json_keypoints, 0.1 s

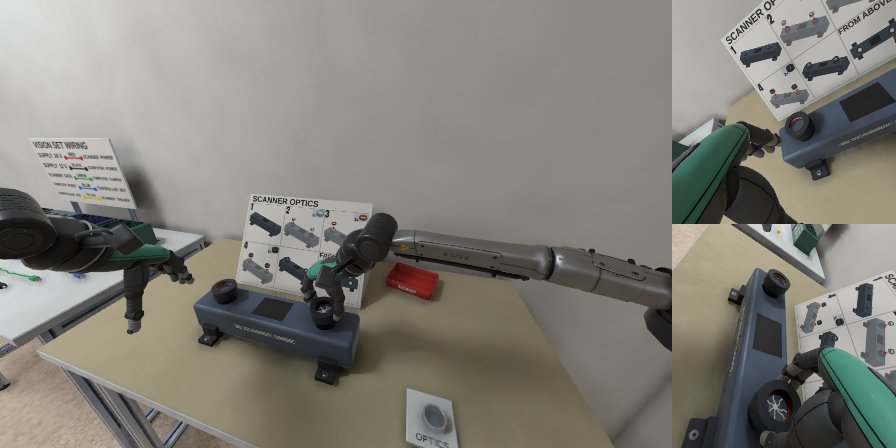R 517 75 125, 1 0 -100, 55 84 1, 49, tips 16 14 125, 23 79 125, 6 77 125, -10 43 56, -22 42 51. L 442 354 194, 0 0 -100, -100 0 0, 96, tips 15 12 123, 21 -106 124, 4 -106 125, -13 -107 122, -28 -104 102. Base. Camera 159 9 476, 91 10 -40, 10 -100 -1
{"right": {"points": [516.3, 74.1, 245.1, 498.5, 45.5, 124.8, 536.4, 103.5, 125.4], "thumb": [15.6, 13.6, 124.5], "index": [23.1, 78.7, 125.2], "middle": [6.2, 77.2, 124.9], "ring": [-10.3, 42.9, 56.0], "little": [-22.0, 41.6, 51.2]}, "left": {"points": [442.4, 353.6, 313.5, 384.3, 353.6, 193.6, 500.3, 353.6, 193.5], "thumb": [15.1, 12.0, 123.1], "index": [21.1, -105.7, 124.2], "middle": [4.0, -106.2, 125.3], "ring": [-12.5, -106.9, 121.5], "little": [-28.1, -104.4, 102.2]}, "base": [0.0, 0.0, 0.000]}

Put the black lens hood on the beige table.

{"right": {"points": [518.2, 73.5, 244.8, 503.6, 51.0, 124.7, 533.7, 96.4, 124.9], "thumb": [19.2, 35.1, 121.3], "index": [22.3, 69.4, 123.6], "middle": [6.3, 68.2, 122.9], "ring": [-10.7, 42.6, 55.6], "little": [-21.6, 41.5, 51.1]}, "left": {"points": [442.0, 353.9, 313.5, 384.0, 353.9, 193.5, 500.0, 353.9, 193.4]}, "base": [0.0, -0.1, 0.000]}
